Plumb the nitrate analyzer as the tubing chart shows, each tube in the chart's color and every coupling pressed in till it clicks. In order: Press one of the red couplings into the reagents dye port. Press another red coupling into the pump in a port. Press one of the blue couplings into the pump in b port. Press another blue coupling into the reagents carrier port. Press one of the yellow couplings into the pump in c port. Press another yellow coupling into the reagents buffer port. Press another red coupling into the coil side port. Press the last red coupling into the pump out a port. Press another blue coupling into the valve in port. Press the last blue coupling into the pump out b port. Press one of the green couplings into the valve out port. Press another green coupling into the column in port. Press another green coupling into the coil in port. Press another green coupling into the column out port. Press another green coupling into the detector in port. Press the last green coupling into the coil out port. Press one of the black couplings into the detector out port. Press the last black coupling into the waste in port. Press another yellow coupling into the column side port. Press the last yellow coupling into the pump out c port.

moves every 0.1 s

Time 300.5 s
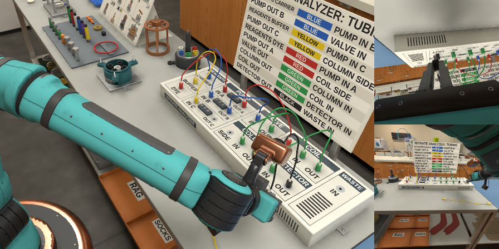C541 R547662379552563558425501566012

R534497495507482495500
R537497498508482496500
R539497501508482496500
R540498505509482496500
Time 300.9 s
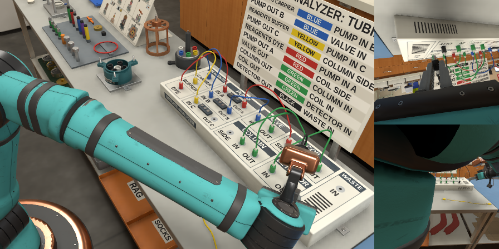C541 R561661377540555573412500548012

R540498510509482496500
R541499516509483497500
R541499521508484497500
R541500526507486498500
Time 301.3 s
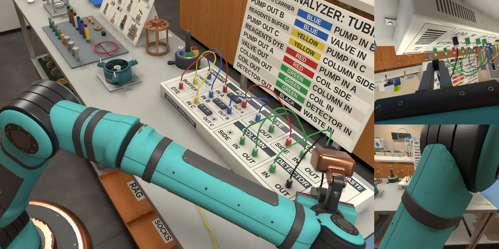C541 R576661382524545586404500527012

R541501530507488498500
R540503532507489499500
R537506530506491499500
R530510524504493499500
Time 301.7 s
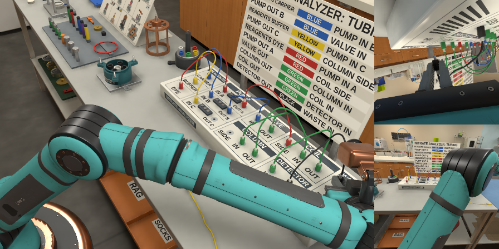C541 R592663392512538592401500513012

R520514517503496500500
R510514510502498500500
R502513505
R499508501
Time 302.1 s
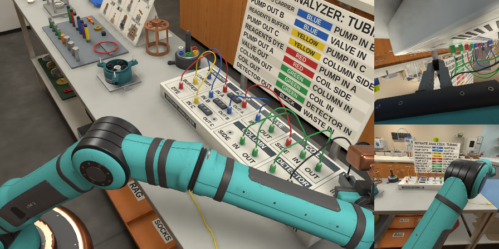C541 R597669397508535593400500509012

hold
hold
hold
hold
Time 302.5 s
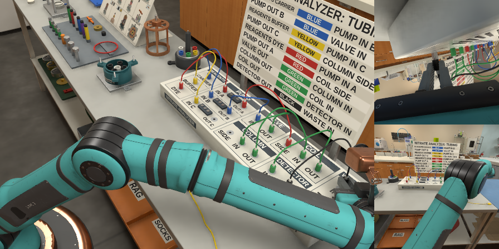C541 R597670397508535593400500509012

hold
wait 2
R498499502
R498500502
R498502502
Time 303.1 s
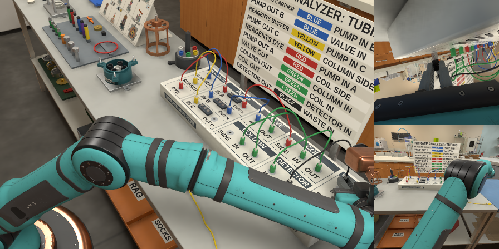C541 R597670397509535593400500509012

R498505501
R498506501
R498505501
R498503500
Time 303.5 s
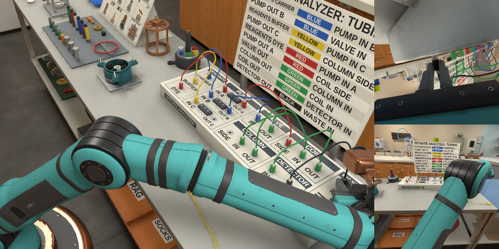C541 R597672397509535593400500509012

R498505501
R498506501
R498508501
R498510501
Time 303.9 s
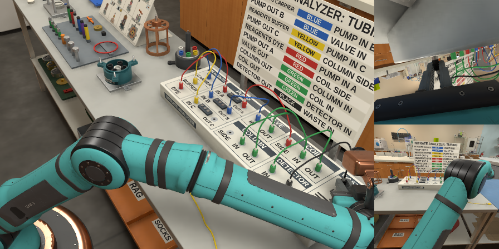C541 R597672397509534594400501510012

R499512501
R499513501
R499515501
hold
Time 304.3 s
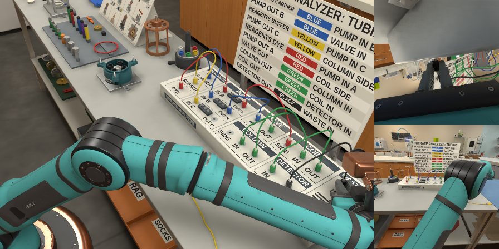C541 R597673397509533594400501509012

hold
hold
R499502502
R499501502
R498500502
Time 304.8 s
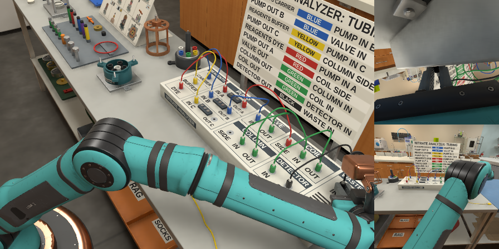C541 R597675397509535593400500509012

R498499502
R498498503
R498497503
hold
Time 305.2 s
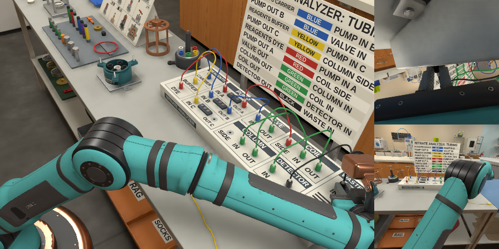C541 R597675397509536593400500509012

hold
R498497503501500500514
R498498503501500500505
hold
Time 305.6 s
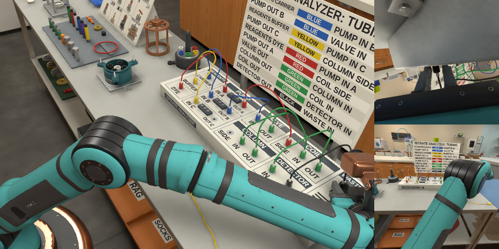C541 R596675398509535593400500509017

hold
hold
hold
R499497500
R499496500
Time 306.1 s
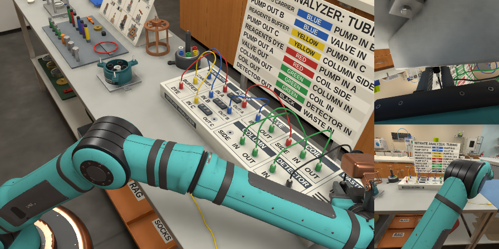C541 R596675398509535593400500509017

R499495500
R499494500
hold
R498496500
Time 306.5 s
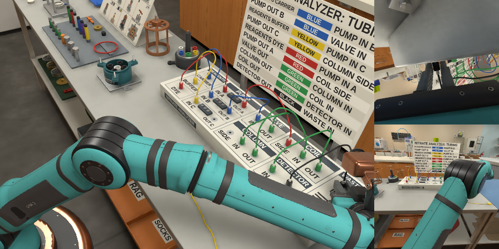C541 R597674397509535593400500509017

hold
hold
R499498500
R499498500500500500483
R500498500
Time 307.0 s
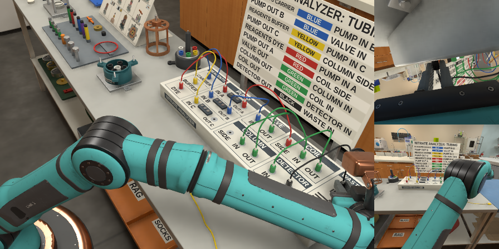C541 R597674397509535593400500509012

hold
hold
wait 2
R499500500
R499501500
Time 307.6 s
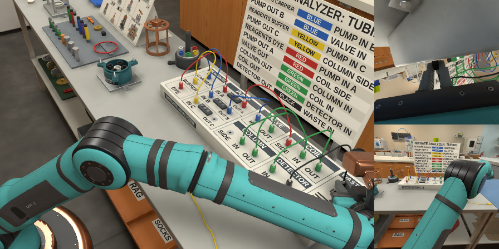C541 R597674397508535593400500509012

R499503500
R499505500
R499506500
R499507500
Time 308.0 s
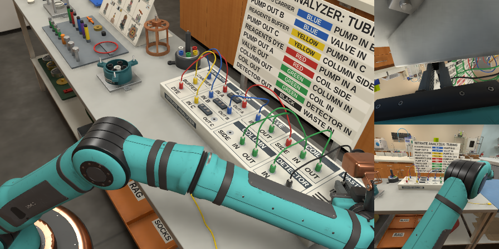C541 R597674397509534594400500509012

hold
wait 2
R499505501
R499503501
R499501501
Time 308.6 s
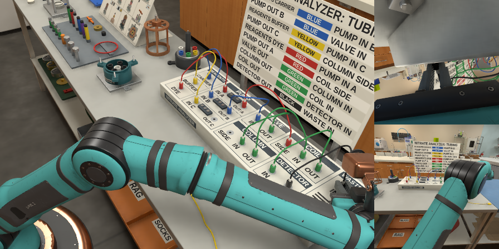C541 R597674397509534594400500509012

R499499500
hold
R499498500
hold
hold
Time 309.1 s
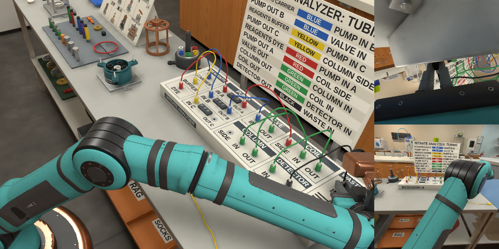C541 R597674397508535593400499509012

hold
R499497500
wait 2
R499497500500500499514
R499497500500500499506
hold
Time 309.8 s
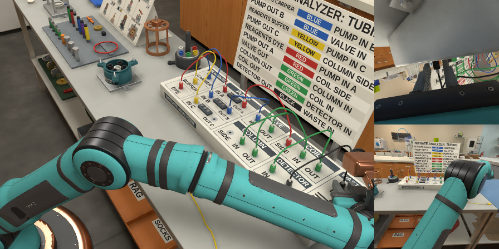C541 R597674397508535593400500509018

hold
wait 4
R498496495
R497494490500500500506
R496490482
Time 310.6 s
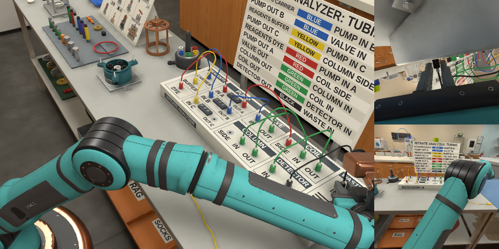C541 R597673396509535593400500509019

R495487478499500500500
R496485477495501500500
R497485481492503501500
R499488487492503501500
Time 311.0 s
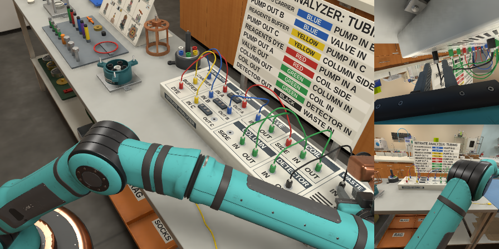C541 R595669388510540591401500510024

R500491491494502500500
R500496496496501500500
hold
hold
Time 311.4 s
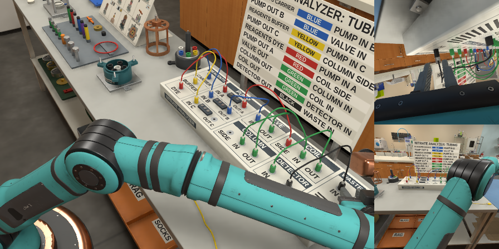C541 R596667386511545588401500512024

hold
hold
R495497497498501500500
R492496495496502501500
R486493491493504501500
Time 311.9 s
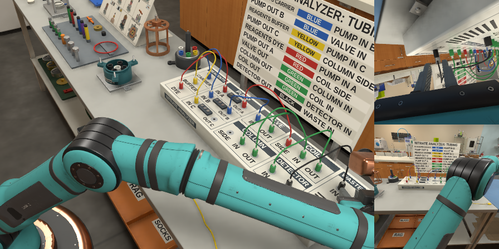C541 R595667385512547587401500514024

R481491488491506501500
R475488484488508502500
R471486481485510503500
R469486480484511504500
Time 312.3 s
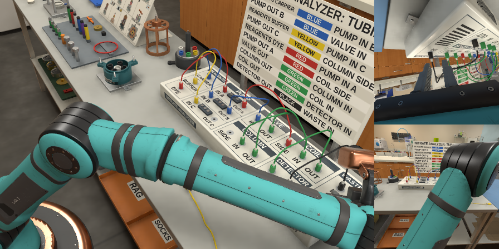C541 R587663380518559579403500523024

R467487480484512504500
R467492481484513505500
R467495484485514505500
R467497487486515506500
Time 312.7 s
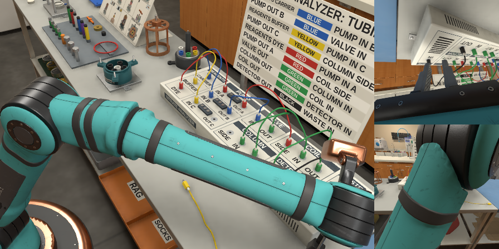C541 R575660373526574562408500538024

R467497490487516506500
R468496493488517506500
R468496495488517506500
R469497497490518506500
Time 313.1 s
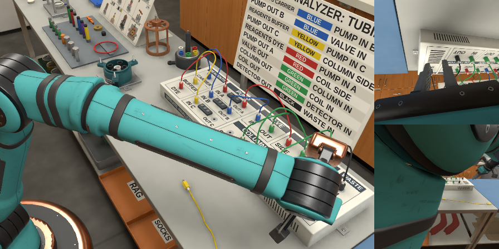C541 R564660370531584544418500557024

R469498498490518507500
R469499500491518507500
R469499501492518507500
R470498503493518507500
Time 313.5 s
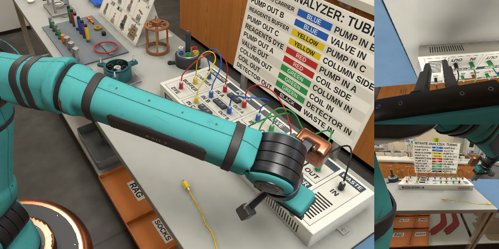C541 R553660370531591527433501574024

R471497505494518508500
R473497507494518509500
R473498508495519510500
R474500508496518510500
